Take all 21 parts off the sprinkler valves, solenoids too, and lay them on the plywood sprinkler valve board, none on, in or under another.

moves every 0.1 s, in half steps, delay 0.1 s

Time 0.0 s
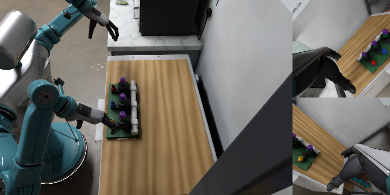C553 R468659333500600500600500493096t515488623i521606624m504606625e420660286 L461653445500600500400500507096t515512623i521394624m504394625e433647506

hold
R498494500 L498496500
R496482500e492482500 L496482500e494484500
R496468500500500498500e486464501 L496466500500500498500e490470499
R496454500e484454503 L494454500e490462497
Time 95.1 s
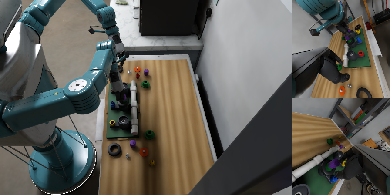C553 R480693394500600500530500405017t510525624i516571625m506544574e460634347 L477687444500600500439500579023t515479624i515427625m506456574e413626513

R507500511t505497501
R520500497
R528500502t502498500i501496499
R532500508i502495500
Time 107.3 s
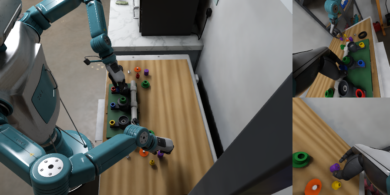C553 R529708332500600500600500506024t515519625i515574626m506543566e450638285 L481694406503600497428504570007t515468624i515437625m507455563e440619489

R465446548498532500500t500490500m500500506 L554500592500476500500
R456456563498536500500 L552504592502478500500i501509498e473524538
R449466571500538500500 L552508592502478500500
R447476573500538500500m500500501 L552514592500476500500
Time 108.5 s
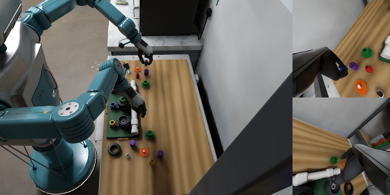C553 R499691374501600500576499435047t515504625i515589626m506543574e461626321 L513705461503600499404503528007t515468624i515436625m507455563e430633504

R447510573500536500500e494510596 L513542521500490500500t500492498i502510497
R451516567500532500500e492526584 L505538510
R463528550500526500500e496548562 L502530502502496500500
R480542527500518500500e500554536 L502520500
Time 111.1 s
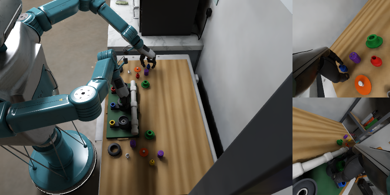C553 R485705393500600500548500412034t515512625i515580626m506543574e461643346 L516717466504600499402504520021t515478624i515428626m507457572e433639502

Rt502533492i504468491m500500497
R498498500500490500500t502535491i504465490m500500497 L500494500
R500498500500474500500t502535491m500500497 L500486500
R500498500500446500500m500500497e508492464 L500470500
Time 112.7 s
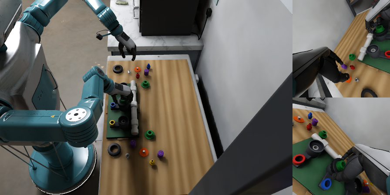C553 R485704394500600500599500512032t515514624i514578625m506544563e462635320 L487688450502600500408502539022t515479624i515428626m507456574e415627513

L461498477500506502500
L471500482500504502500
L481500489500504502500e498494498
L490500493
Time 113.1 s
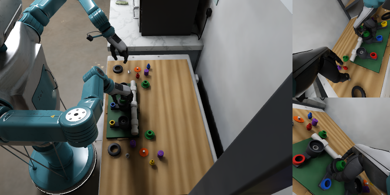C553 R485704394500600500599500512032t515514624i514578625m506544563e462635320 L478687445501600500410501543022t515479624i515428626m507456574e413628514

hold
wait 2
Rt500518497i503482497
R502498500t500499500i500499500
Ri500501500
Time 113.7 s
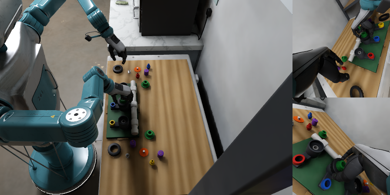C553 R485704394500600500599500512033t515514624i514579625m506544563e462635320 L477687444500600500410500544022t515479624i515428626m507456574e413627514

R506500504t500499500i499502500
R515504515t500499500i500502500 L498500500
R524508528i499503500
R532510536t501497500i500508500m500499504
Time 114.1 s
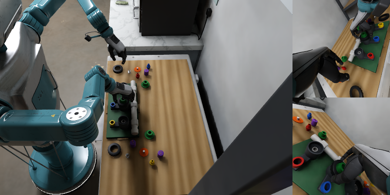C553 R487705395500600500599500512042t514505624i514581625m506544563e462635321 L477687444500600500410500544022t515479624i515428626m507456574e413627514

R534512530t502496500i501512500m500499507
R518510497t500493500i501516500m500499507
R500504464t499492500m500500506
R502502446t496495500i501505500m500500504
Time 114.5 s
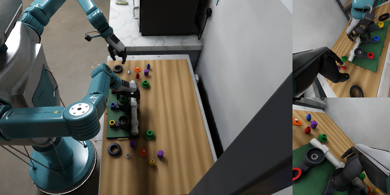C553 R491706398500600500599500512061t519494624i514597625m506543570e463637326 L477687445500600500410500544022t515479624i515428626m507456574e413627514

R516502447t495500500
R535502458t495505501m500500502
R548502475t495508502
R552500497t498510503
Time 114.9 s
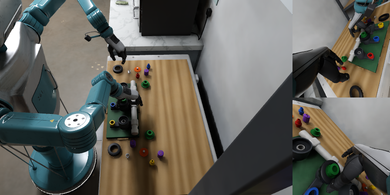C553 R495706388500600500599500512071t513485622i515599625m506543574e462636316 L477687444500600500410501544022t515479624i515428626m507456574e413627514

R551500517t502512504
R538500537t506510503
R521500549t507507502
R498500556t509503501 L500500500
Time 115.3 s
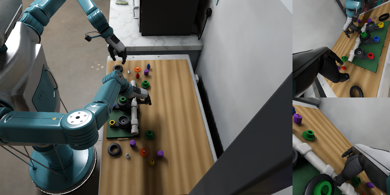C553 R505706392500600499599500512057t509499625i515599625m506543574e463637319 L477687444500600500410500544022t515479624i515428626m507456574e413627514

R480500553t508498500
R461500538t506495499
R451502521t504493499
R446502500t501491498
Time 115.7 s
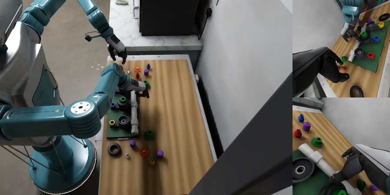C553 R500706401501600500599499512053t519503626i515599625m506543574e463638328 L477687444500600500410500544022t515479624i515428626m507456574e413627514

R449502481t497490498
R462500461t495491498
R481500451t493493498
R504500446t492497499
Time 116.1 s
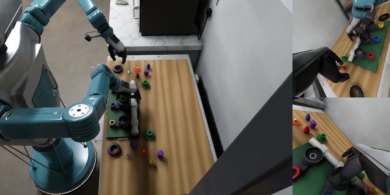C553 R491706397501600500599499512065t522491624i515599625m506543574e463637325 L477687444500600500410501544022t515479624i515428626m507456574e413627514

R523500449t491501500
R540500465t493505501
R551500483t496509502
R552500505t499510503
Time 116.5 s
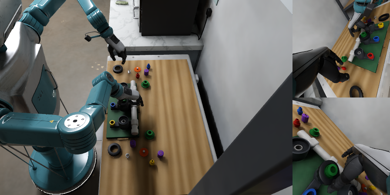C553 R496706388501600500599499512070t511486622i515599625m506543574e462636316 L477687444500600500410501544022t515479624i515428626m507456574e413627514

R546500525t503510503
R531500542t506509503
R515500553t508506502
R492500554t509502501
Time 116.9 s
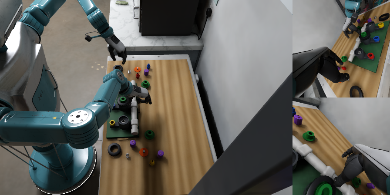C553 R505706393500600500599500512057t509499625i515599625m506543574e463637320 L477687444500600500410500544022t515479624i515428626m507456574e413627514

R473500548t509498500
R456500531t507495499
R445502514t504493499
R447502490t500491498
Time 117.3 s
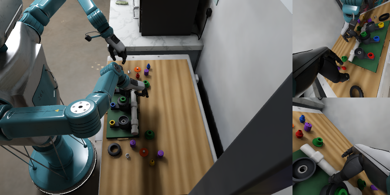C553 R499705402500600500599500512054t520502626i515599625m506543574e463637328 L477687444500600500410500544022t515479624i515428626m507456574e413627514

R454500473t496491498
R471500456t494492498
R489500447t492495499
R512500447t493499500
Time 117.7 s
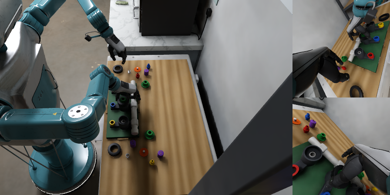C553 R491706396501600500599499512066t520490623i515599625m506543574e463636324 L477687444500600500410501544022t515479624i515428626m507456574e413627514

R521500455t494503501
R497494486t497506502
R467488516t499507502
R460486523t501506501
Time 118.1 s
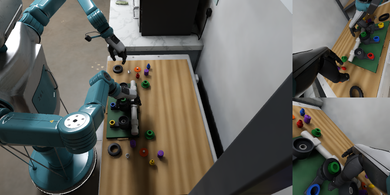C553 R491705390501600500599499512065t512491624i515599625m506543574e462635316 L477687444500600500410500544022t515479624i515428626m507456574e413627514

R469490518t502503500
R483496509t502500500
R492498505t502499500
hold
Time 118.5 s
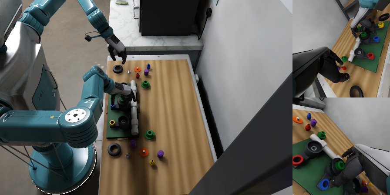C553 R486703393501600500599499512061t514495624i515599625m506543574e462634319 L477687444500600500410500544022t515479624i515428626m507456574e413627514

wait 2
Rt500505500i500495500
hold
Rt500504500i500496500
Rt500504500i500496500
Rt500504500i500496500
Rt500504500i500496500
Rt500504500i500496500
Rt500504500i500496500
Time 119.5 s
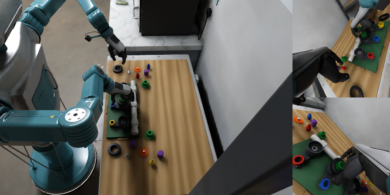C553 R485703393501600500599499512048t515503625i515590626m506543574e462634320 L477687444500600500410500544022t515479624i515428626m507456574e413627514

Rt500504500i500496500
Rt500504500i500496500
Rt500504500i500496500
Ri500496500
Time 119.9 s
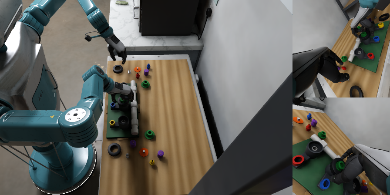C553 R485703393501600500599499512041t515508625i515585626m506543574e462634320 L477687444500600500410500544022t515479624i515428626m507456574e413627514

Rt500503500i500496500
Rt500503500i500495500
Rt500503500i500495500
Rt500503500i499500500
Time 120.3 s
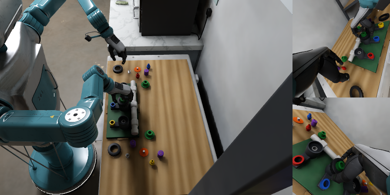C553 R485703393501600500599499512035t515511625i515580626m506543574e462634320 L477687444500600500410500544022t515479624i515428626m507456574e413627514

R500500500500480500500t500505499i500494499m500500499
R500500500500444502500t501512499i501487498m500500497e493490453
R500500500500418502500t501518498i502481497
R498500500500410502500m500500497
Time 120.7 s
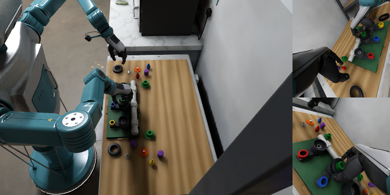C553 R485703394500600499593500538033t515512624i515578625m506543572e462633315 L477687444500600500410501544022t515479624i515428626m507456574e413627514

R498500500502414500500t501520497i502480497m500500497
R498502500502422500500m500500497e490478473
R498500500502432502500m500500497
R500494500500456500500
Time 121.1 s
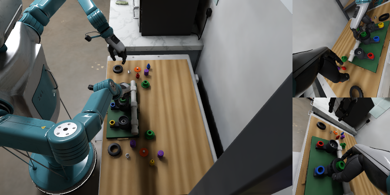C553 R485703393500600500554500584032t514514624i515578625m506543569e459630306 L477687444500600500410500544022t515479624i515428626m507456574e413627514

R502490500500482500500t502518497m500500497
R500490500
R500496500500500500500i502480496m500500497
hold
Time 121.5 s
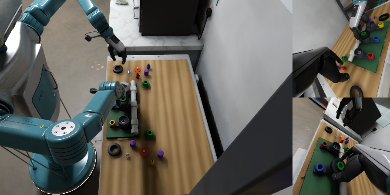C553 R485701394500600500542500591032t514513624i515578626m506543566e458628305 L477687444500600500410500544022t515479624i515428626m507456574e413627514

hold
R500490500t502520497m500501499 L501498492
R500478500t502518498i502483497 L503498480
R502462496500502500500t502517498i502484497m500501499e492476493 L506496466
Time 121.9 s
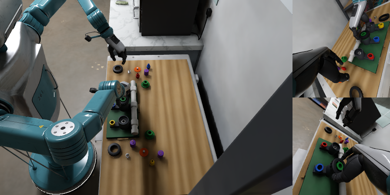C553 R485700394500600500542500591033t515513624i515577625m506544564e458628305 L477687443500600500410500544022t515479624i515428626m507456574e413627513

R509452491500506500500t502516498m500501499e489468489 L509494453
R532458472500516500500i501485497 L510492437
R557474450500524500500t501515499 L513494421
R575492433500530500500i501486498 L518494407498500498500e570476437
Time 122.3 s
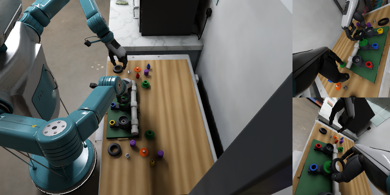C553 R490691389500600500550500587034t515512624i516578625m506545563e456623303 L479686432500600500410500544022t515479624i515428626m507456574e422623507

R581504427500532500500 L519494401e571476425
R583512427500534500500 L516498405e565480422
R581518427500534500500 L516502409e559490422
R581526427500534500500 L514506417498500498500e549496431
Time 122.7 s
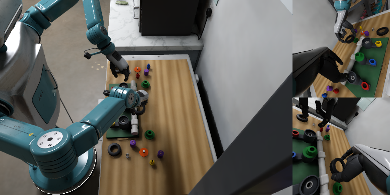C553 R507692374500600500569500572034t515513625i515578625m506545563e454625296 L482685411501600500410501544022t515479624i515428626m507456574e436618492

R579532429500532498500 L513512429
R576536435498532498500 L512516443
R568544438498532500500 L507524454
R560548448500530500500 L506528470
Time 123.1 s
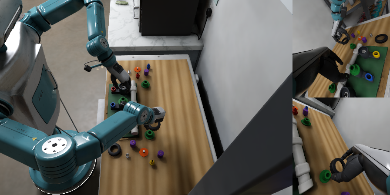C553 R523700358499600500584500554034t515513625i515578625m506545563e454630295 L485688396501600499410502544022t515479624i515428626m507456574e446618478

R551550455500526498500 L503530486
R536550468498522498500 L500522496
R523550480498518498500 L500514500500500498500
R513546489500512498500 L500508500
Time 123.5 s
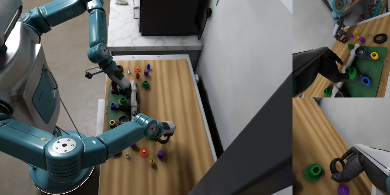C553 R532711349499600500593501537034t515513625i515578625m506545563e457636297 L485693393502600499410502544022t515479624i515428626m507456574e449622473

R506538496500508498500e507512514
R502528498
R502516500500502500500
hold
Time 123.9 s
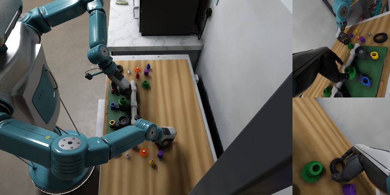C553 R534718348500600500595500532034t515513625i515578625m506545563e458640300 L485694393502600499410503544022t515479624i515428626m507456574e449623473

hold
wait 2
L500508500
L500518500
L500526500e504508496
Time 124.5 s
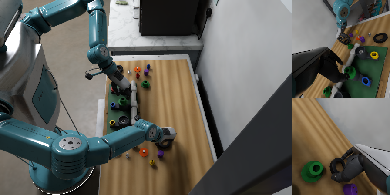C553 R534718348500600500595500532034t515513625i515578625m506545563e458640300 L485694393502600499410503544022t515479624i515428626m507456574e449623473

L500528500
L500522500
L500516500
hold
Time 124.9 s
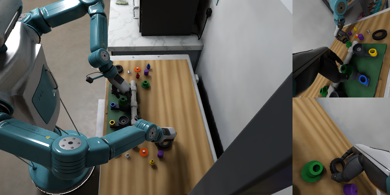C553 R534718348500600500595500532034t515513625i515578625m506545563e458640300 L485700393502600499410502544022t515479624i515428626m507456574e450626472

hold
hold
Rt500507499i500493499 Lt501494500i500505500
Rt500499500i500499500
Ri500501500 Lt500495500i499505500
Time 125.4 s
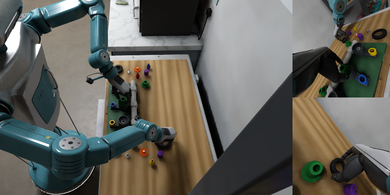C553 R534718348500600500595500532034t515512625i515578625m506545563e458640300 L485701393502600499410503544020t515477624i515429626m507456574e450627472

R500502500t500499500i500502500 Lt500495500i500506500
Rt500499500i500503500 Li500506500
Rt500498500i500503500 Lt500498499i500503499
Rt500493500i500511500m500499504 Lt500494498i501506498m500500499
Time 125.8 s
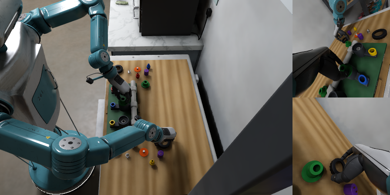C553 R534718348500600500595500532037t515510625i515579625m506545563e458640300 L485700393503600499410503544013t515473625i515434626m507456574e450626472

Rt500488500i500519500m500499506 Lt501490497i502510497m500500497
Rt500485500i501523499m500500506 Lt501490497
Rt500490500i501519497m500500506 Lt500490497i501510497m500500497
Ri500504499m500500505 Lm500500497
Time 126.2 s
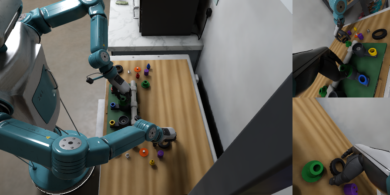C553 R534719348500600500595500532059t515497625i515599625m506544568e458640300 L485700393502600499410503544011t515471624i516435625m507456571e450626472

Ri499496501m500499504 Lt501490498m500500497
R500494500t500501500i499494502 L500498500m500500497
R500486500 L500488500
R500472500m500500501 L500474500m500500497
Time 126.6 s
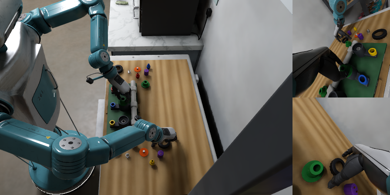C553 R534718348500600500595500532064t515494625i515602625m506543573e458640300 L485700393502600499410503544010t515471624i515436625m507456568e450626472

R498456502500498500500 L500458500
R489442509500496500500 L513454511500498500500m500500497
R472436524500494498500 L536458528500494500500
R455436541500492498500 L557474546500492500500e484486523
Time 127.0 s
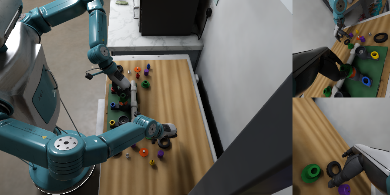C553 R533710349500600500594500533062t515494625i515600625m506543574e457635298 L486693394503600499410503543010t515471624i515436625m507456565e448622474

R440442554500490500500 L570490559500490500500m500499499e488500523
R432452562500488500500 L580504563500488500500e492512524
R425462567502488500500 L582514566500488500500e499520516
R423470569502490500500 L580522563500488500500e501522510
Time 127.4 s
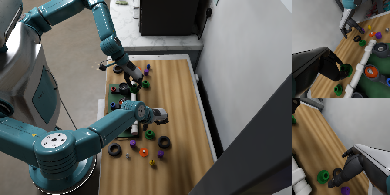C553 R521697360502600500592498540062t515494625i515600625m506543574e454626296 L501690405502600499407502537011t515471624i515436625m507455563e446622479

R421478569500490500500 L578528561500488498500e506528504
R423482569500488500500 L574536559500488498500e508534501
R425488569500490500500 L569542555500490500500e510536495
R430492563500490500500 L559544546500490500500e513532487
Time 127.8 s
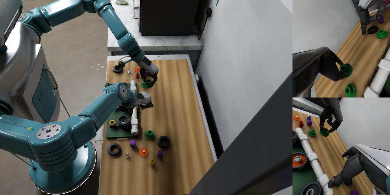C553 R505692376502600501588497547062t515494625i515600625m506543574e454620300 L518696418502600499404502529011t515471624i515436625m507455563e448628479

R436500556502490500500 L548548539500492498500
R445504548502492500500 L536548528500492498500
R453510541500494500500 L525548520500492498500
R466516532500494500500 L515544511
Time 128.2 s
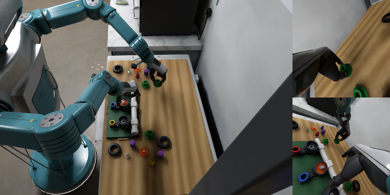C553 R491691388503600502585497553062t515494625i515600625m506543574e456618306 L529706427502600499403502522011t515471624i515436625m507455563e450636477

R479524521 L506538504
R487524511500498500500 L502528500500498500500
R494520504 L500520500
R498512500 L500512500
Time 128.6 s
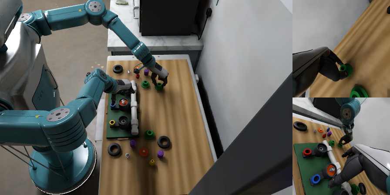C553 R486695393503600502583497555062t515494625i515600625m506543574e458621311 L531714428502600499402502520011t515471624i515436625m507455563e451641475

R500506500
hold
hold
hold
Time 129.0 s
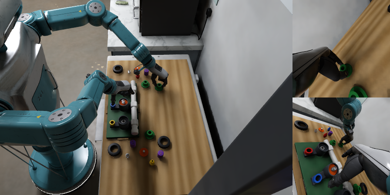C553 R485697393503600502583497555062t515494625i515600625m506543574e458622311 L531715428503600499402503520011t515471624i515436625m507455563e451642475

R502500500t500505500i500497500
R502502500t500510500i500491500
Rt500510500i500490500
R500504500t500509499i500490499
Rt500510500i500490500
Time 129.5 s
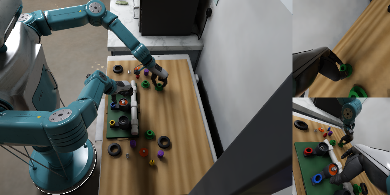C553 R486697393503600502583496555047t515504625i515590626m506543574e458622311 L531715428503600499402503520011t515471624i515436625m507455563e451642475

Rt500510500i500489500
R502502500t500511500i500488500
R502504500t500509500i500488500
Rt500509500i500487500
